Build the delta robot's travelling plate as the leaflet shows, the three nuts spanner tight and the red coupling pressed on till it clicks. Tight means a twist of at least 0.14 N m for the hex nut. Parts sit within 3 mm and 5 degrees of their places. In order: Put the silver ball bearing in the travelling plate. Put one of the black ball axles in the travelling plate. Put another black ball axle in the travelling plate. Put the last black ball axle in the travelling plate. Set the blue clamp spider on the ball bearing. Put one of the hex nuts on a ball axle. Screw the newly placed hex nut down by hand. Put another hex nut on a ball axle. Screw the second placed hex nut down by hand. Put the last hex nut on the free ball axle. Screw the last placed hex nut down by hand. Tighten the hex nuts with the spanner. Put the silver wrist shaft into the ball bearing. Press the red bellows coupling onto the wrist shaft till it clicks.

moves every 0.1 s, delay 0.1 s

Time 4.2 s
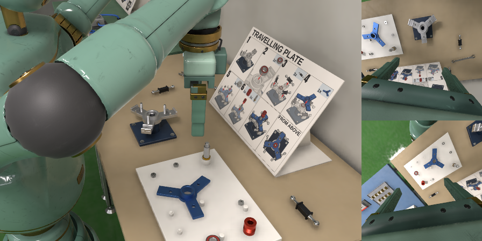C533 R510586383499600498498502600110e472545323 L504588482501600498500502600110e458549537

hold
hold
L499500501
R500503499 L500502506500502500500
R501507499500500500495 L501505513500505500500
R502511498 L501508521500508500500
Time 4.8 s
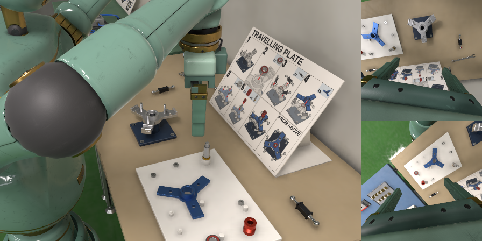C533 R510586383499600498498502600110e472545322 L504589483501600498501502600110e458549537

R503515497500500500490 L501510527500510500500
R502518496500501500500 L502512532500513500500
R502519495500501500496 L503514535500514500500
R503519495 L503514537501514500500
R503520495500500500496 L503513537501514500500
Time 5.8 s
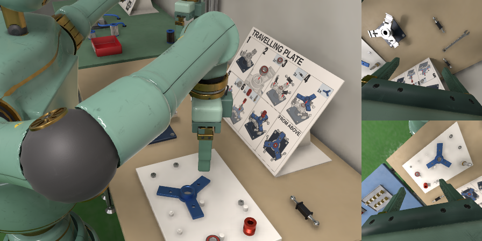C533 R513606379498600498500502600087e475556317 L507602517500600497546503589110e446569552

R503520495500501500496 L502514536500514500500
R503520495 L502514535501514499500
R503520495500501500495 L504515534501514499500
R503520495 L507517531500514500500
R503520495500500500496 L511519527500513500500
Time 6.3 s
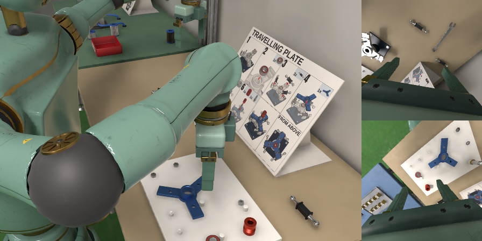C533 R515617377499600498501502600074e476561315 L508611536499600497568503574110e441576555

R503520496 L514520521501510499500
R503520496500501500496 L517521517501507499500
R503520495 L520522513500505499500
R504520495500500499495 L524524510500504499500
R504520495500500499500 L526525506501504500500
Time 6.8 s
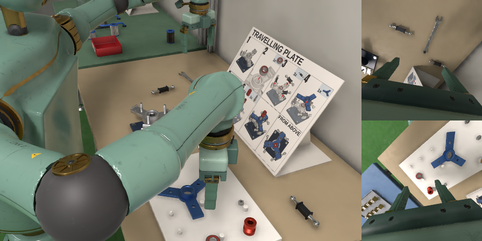C533 R517628375498600498502502600066e477567314 L516622547499600497579503561110e445580554

R503520495500501500496 L528526504501504500500
R503520495 L529527503500504499500
R503520496500500500496 L529527502500504498500
R503519497 L528526502501504499500
R502517497 L526524502501503499500
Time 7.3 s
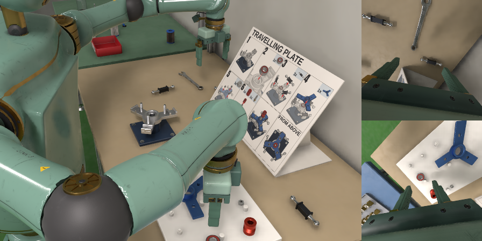C533 R519639372498600498502502600053e478573313 L530636550498600497584503555110e458585548

R502514496 L522520501500502499500
R501512497500501500497 L518516501500502499500
R500509498500501500507 L514511500501502499500
R500506499 L511508500
R500503499
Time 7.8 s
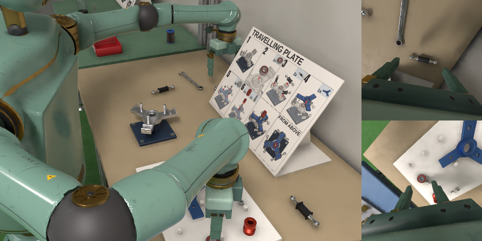C533 R520646371498600498503502600050e479577313 L541647552498600497586503550110e470589538

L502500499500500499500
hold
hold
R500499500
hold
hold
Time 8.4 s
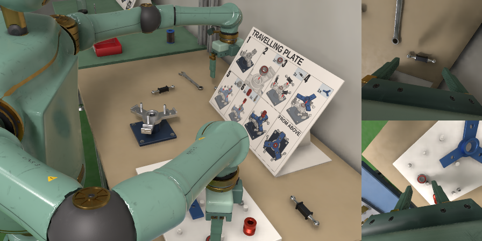C533 R520647370498600498503502600050e479577313 L542648552499600498586502550110e471590537

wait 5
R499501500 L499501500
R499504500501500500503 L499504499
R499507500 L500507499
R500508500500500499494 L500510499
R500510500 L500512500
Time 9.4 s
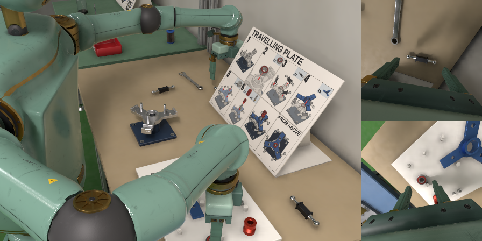C533 R520649371498600499503501600053e479578312 L542650551499600498587502550110e471591537

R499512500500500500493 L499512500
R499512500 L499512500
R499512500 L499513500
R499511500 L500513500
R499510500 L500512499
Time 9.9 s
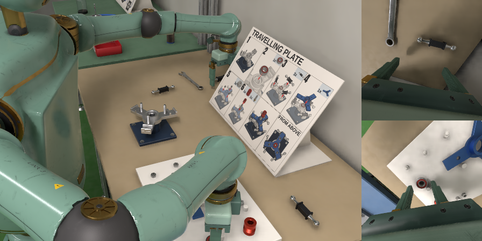C533 R520656371499600499503501600046e479582313 L542657551499600498586502550110e472594536

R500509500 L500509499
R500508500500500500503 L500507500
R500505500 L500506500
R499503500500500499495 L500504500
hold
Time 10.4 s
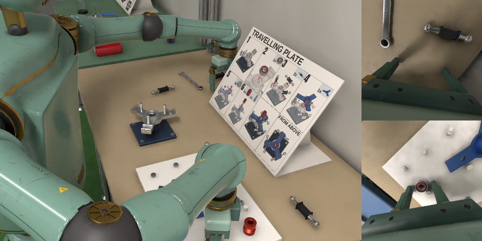C533 R520660371499600499503501600044e480584313 L543662551499600498586502550110e473597534

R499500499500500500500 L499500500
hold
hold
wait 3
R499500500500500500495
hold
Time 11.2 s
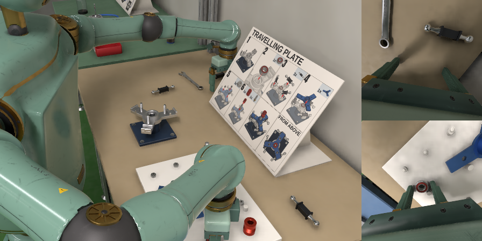C533 R520660371499600499503501600044e480584313 L543662551499600498586502550110e473597535

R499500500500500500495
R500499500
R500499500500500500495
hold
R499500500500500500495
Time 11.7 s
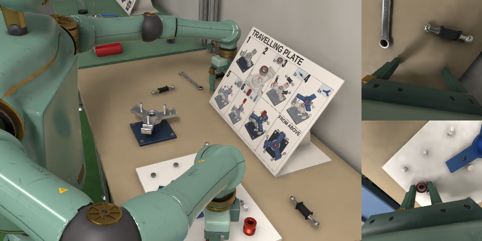C533 R520660371499600499503501600031e480584313 L543662551499600498586502550110e473597535

hold
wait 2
R500492500 L499496499
R500484500 L499493499
R499476500 L499490500
R499471500 L498488500e498491503
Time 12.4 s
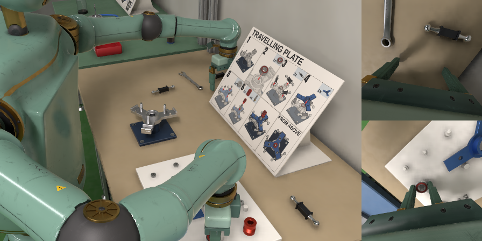C533 R520655371499600499503501600031e479581313 L542660551499600498586502550110e472596535

R500467500 L498486500
R500466500 L498485500
R500470500 L498488500
R499475500 L499489500
R499481500 L498492500
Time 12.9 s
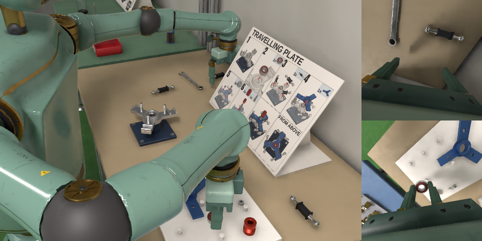C533 R520640371499600499503501600031e478574312 L542654551499600498586502550110e471592537

R500486500 L499494500
R500493500
R500497500
L499499499
hold
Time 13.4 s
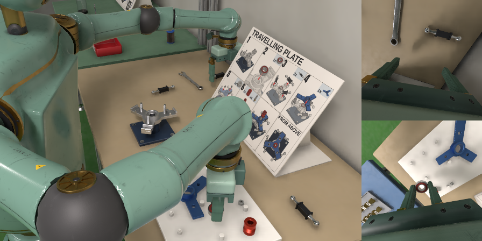C533 R520635371499600499503501600031e477571312 L542652551499600498586502550110e471591537

hold
hold
B499507500
B496519500
B493530500
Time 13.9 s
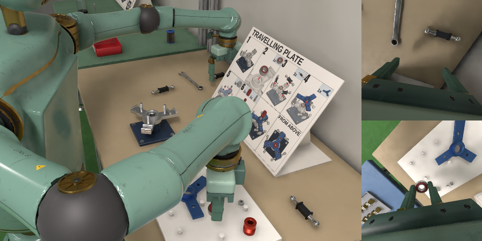C533 R520635372499600499503501600031e477571313 L541651552499600498587502550110e470591539

B492536500
B492538500
B492534499
B494524499
B497512500
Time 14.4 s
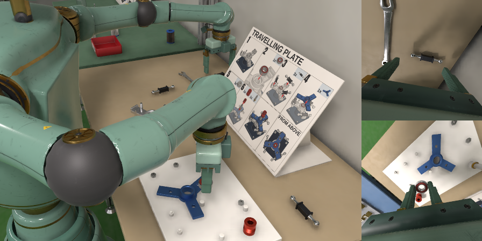C533 R516635391499600498503502600031e473571331 L537652571499600497587502550110e466591556

hold
hold
hold
hold
hold
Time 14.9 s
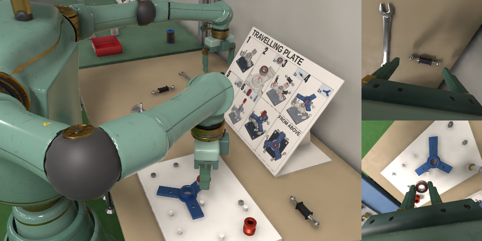C533 R515635392499600499503501600031e472571334 L537652572499600498587502550110e466591559

hold
L501501500
L502503501
L504506501
L505508501
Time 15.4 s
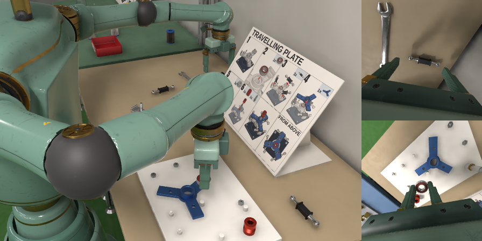C533 R515635392499600499503501600031e472571334 L538653573499600497587502550110e467592557

L504510501
L503511501
L501511501
L500511500
L500510500
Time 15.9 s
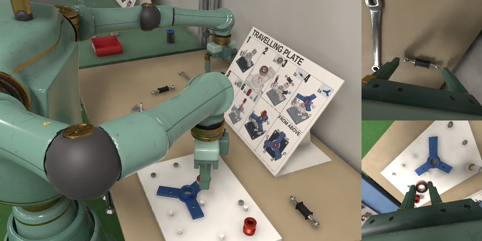C533 R515635392499600499503501600031e472571334 L539658573499600498587503550110e470594554

L500508500
L500505500
L499503500
L499502500
hold
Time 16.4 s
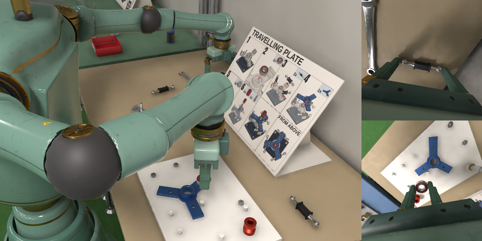C533 R515635392499600499503501600031e472571334 L539662573499600498587502550110e470596553

hold
hold
L499499500500500500496
hold
L499499500500500500496
hold
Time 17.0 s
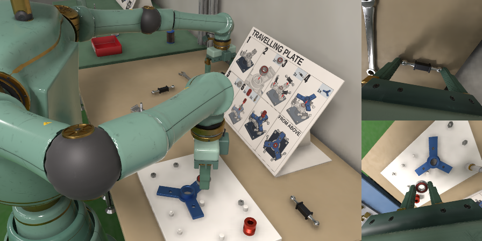C533 R515635392499600499503501600031e472571334 L539662573499600498587502550102e470596553

L500499500500500500496
hold
L500499500500500500496
hold
hold
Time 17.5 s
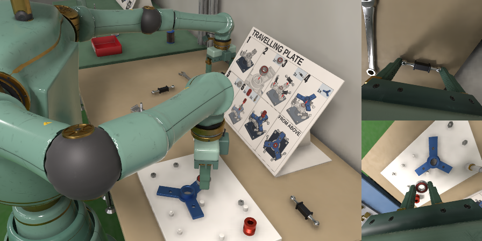C533 R515635392499600499503501600031e472571334 L539662573498600498587503550099e471596553

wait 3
L499499500
hold
hold
L499495500
L499490500
L498484500
L497480498
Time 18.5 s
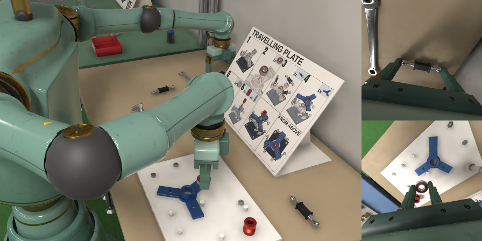C533 R515635392499600499503501600031e472571334 L539660573498600498587502550099e470596554

L494476497
L492475496
L489475495500500500500
L487476494
L487477494
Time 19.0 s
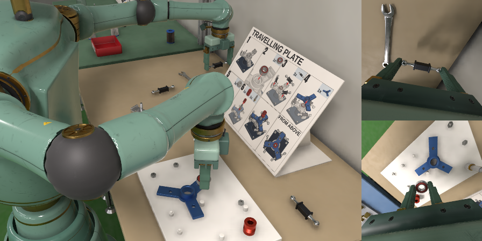C533 R515635392499600499503501600031e472571334 L536649572499600498587502550099e464590560

L488479495
L490482496
L492486496
L494489497
L496492498e497493502
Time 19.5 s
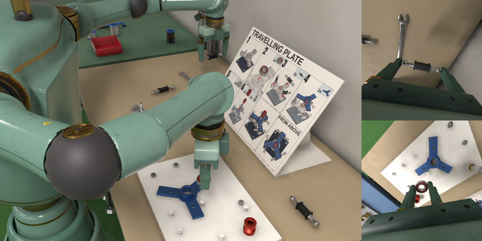C533 R515635392499600499503501600031e472571334 L530639569499600498587502550099e458586566

L498495498
hold
hold
hold
L499499500 B500499504
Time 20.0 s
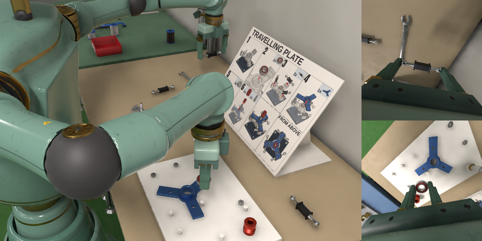C533 R515635392499600499503501600031e472571334 L530637568499600498587502550099e457585566

B500495515
B501489531
L499499500 B501483546
B502479558
B502476566
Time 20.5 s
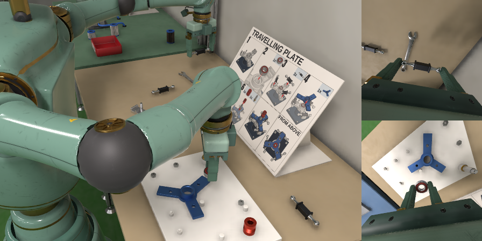C533 R521635402499600499490501599031e486571338 L513637579499600498579502561099e441585567

B502474570
B502474570
B503477565
B502480556
B501484544
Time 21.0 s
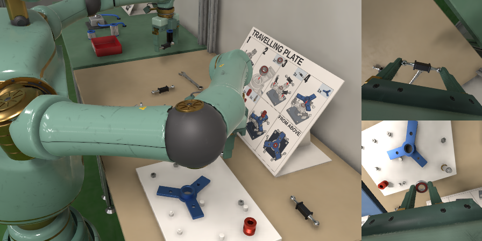C533 R529635420499600498468501595031e506571349 L482637590500600498564502577099e417585564

B501490528
hold
hold
hold
hold
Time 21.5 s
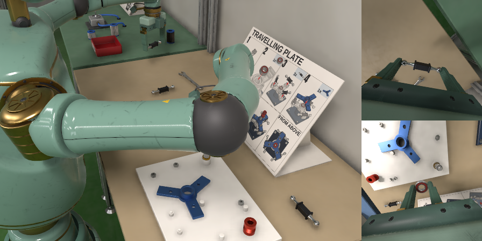C533 R531635426499600498462501592031e515571355 L472637593499600497559502581099e406585561

hold
hold
R499499500
R495499504
R491499508500501500500
R486500514500502500500
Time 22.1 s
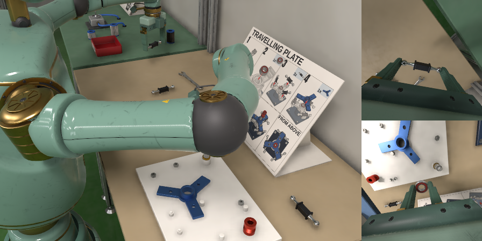C533 R530635426499600498462501593031e515571355 L472637593500600498559502581099e406585561

R481499518500503500500
R478499521500503500500
R476499523500503500500
R476498524500503500500
R475498525501503500500
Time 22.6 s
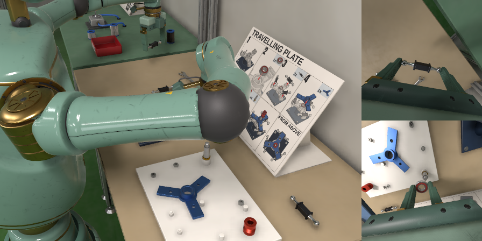C533 R520635436500600498467502594031e516571364 L472637593499600498559502581099e406585561

R475498525501503501500
R475498525500503501500
R475498524500504500500
R475498524501504500500
R474499524501503500500
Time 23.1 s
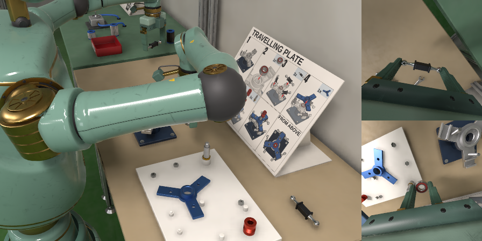C533 R507634449499600498473502596031e517570378 L472637593499600498559502581099e406585561

R474499524500503500500
R475499525500503500500
R476499525500503500500
R476500524501503500500
R476500523501503500500
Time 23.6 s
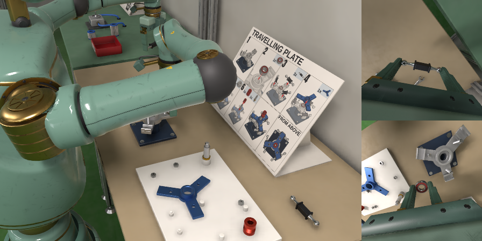C533 R494634463499600497479502598031e515571394 L472637593500600498559502581099e406585561

R476502522501504500500
R478504520500504500500
R482505516500503500500
R485505513501503500500
R489505510
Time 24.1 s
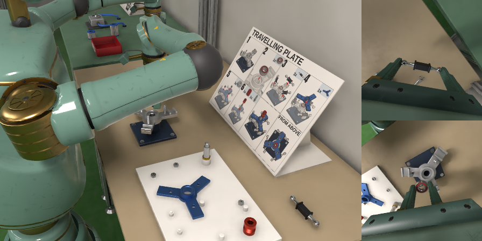C533 R482636474499600498485502599031e510572408 L472637593500600498559502581099e406585561

R493504507500501500500
R496502503
R498500501
hold
hold
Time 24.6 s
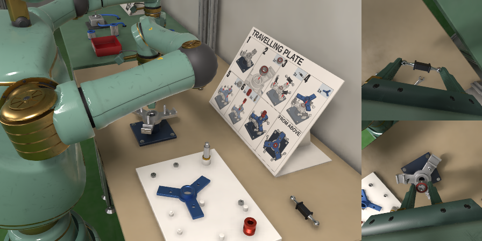C533 R479637477499600498487502599031e508574412 L472637593500600498559502581099e406585561

hold
hold
R500499499
hold
hold
R499499499
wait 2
R500501500
R500503500
R500505499
R500506499e502509499
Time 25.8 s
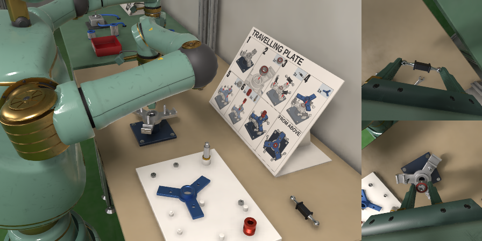C533 R479638477499600498487502599031e508574412 L472637593500600498559502581099e406585561

R500508500501501500500
R500509500
R499508500
R499507500
R500506500
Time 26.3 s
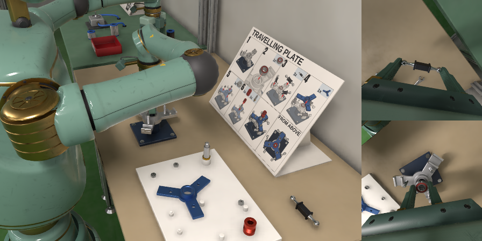C533 R479642477499600499488501599031e509578412 L472637593500600498559502581099e406585562

R500505500
R500504499
R499503499
hold
hold
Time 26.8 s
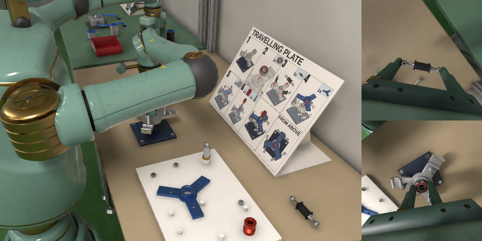C533 R479645477499600499488501599031e509580412 L472637593500600498559502581099e406585562

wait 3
R499500500
hold
R500501500
R500501499
hold
R499501499
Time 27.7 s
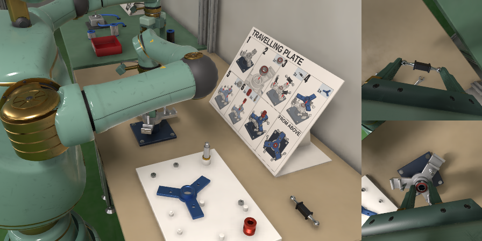C533 R479646477499600499488501599031e509580412 L472637593500600498559502581099e406585562

hold
R500499499
hold
hold
R499500500
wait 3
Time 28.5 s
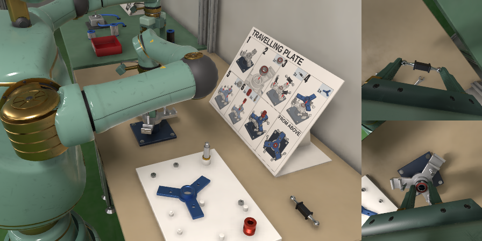C533 R479646477499600499488501599031e509580412 L472637593500600498559502581099e406585562

hold
R499501499
R499502499
R499503499
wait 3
R500503499
R500502499
R499502498
R498503498
R498503499
hold
R498502500
hold
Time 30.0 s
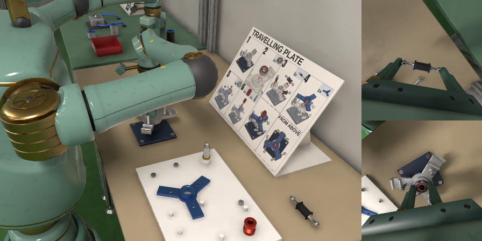C533 R479646477499600498488501599031e509580412 L472637593500600498559502581099e406585562

R499502500
R500503500
R501502500
R502502500
R502503499
R503503498
hold
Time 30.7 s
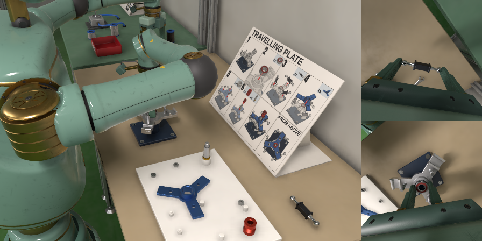C533 R479646477499600499488501599031e509580412 L472637593500600498559502581099e406585562

R502502497
R501503496
hold
R500503496
R499503496
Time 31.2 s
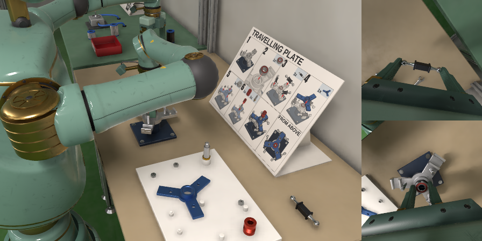C533 R479646477499600499488500599031e509580411 L472637593500600497559502581099e406585562

R498503497
R497503497
hold
R497502498
R497503500
R497503501
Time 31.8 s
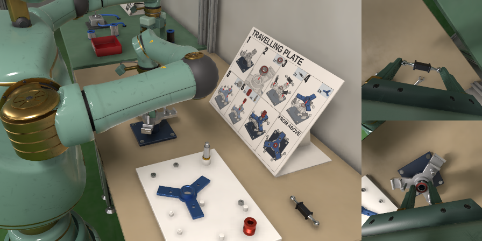C533 R479646477499600499488501599031e509580412 L472637593500600497559502581099e406585561

R498502501
R499502501
R500502502
R501502502
hold
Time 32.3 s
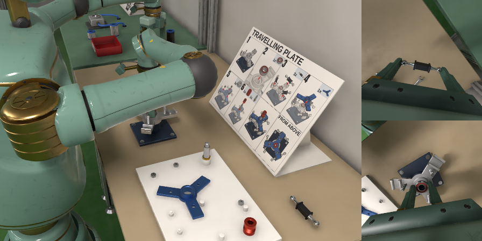C533 R479646477499600498488502599031e509580413 L472637593500600498559502581099e406585561

R502503501
R503502501
R503502500
R503503499
R503503499
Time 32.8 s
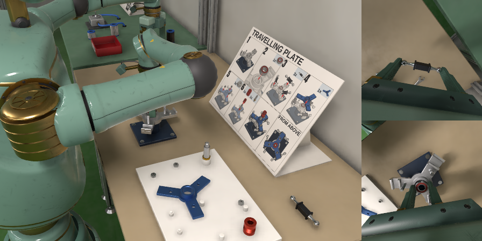C533 R479646478499600498488501599031e509580412 L471637593500600498559502581099e406585561

R503502498
R503502497
R502503497
hold
R501503497
R500503496
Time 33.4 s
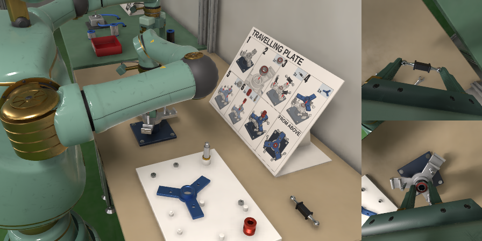C533 R479646477499600499488501599031e509580412 L471637593500600497559502581099e406585562

R499503496
R498503497
hold
R497503497
R497502498
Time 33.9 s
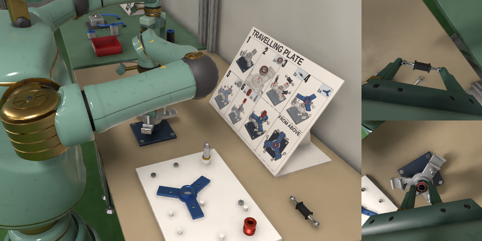C533 R479646477499600499488501599031e509580412 L472637593500600498559502581099e406585562

R498502500
R499503500
hold
R499502499
R500502500500502500500
R500502501
